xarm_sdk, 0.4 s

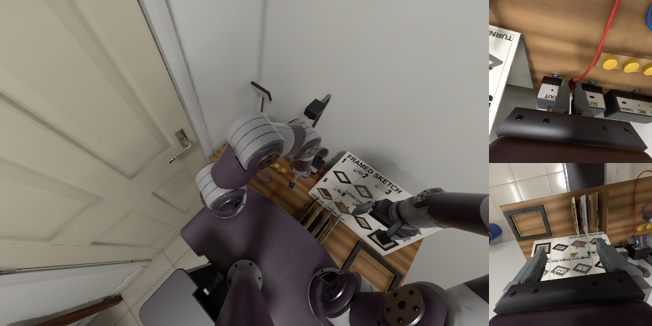R 321 -201 333, 0 0 -100, 0 100 0, 94. L 462 86 79, 42 1 -91, -2 100 0, 11. Base. Camera -12 42 929, 33 30 -90, 67 -74 0
right.set_servo_cartesian([320.6, -200.7, 332.8, -179.9, -0.1, -180.0])
right.set_gripper_position(850)
left.set_servo_cartesian([462.0, 85.9, 79.4, 179.7, 24.7, -178.9])
left.set_gripper_position(95)
base.move(0.0, 0.0, 0.0)

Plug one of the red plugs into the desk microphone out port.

right.set_servo_cartesian([320.6, -200.7, 332.8, -180.0, -0.1, -180.0])
left.set_servo_cartesian([478.6, 59.3, 62.2, 179.9, 24.9, -180.5])
left.set_gripper_position(4)
base.move(0.0, 0.1, 0.0)
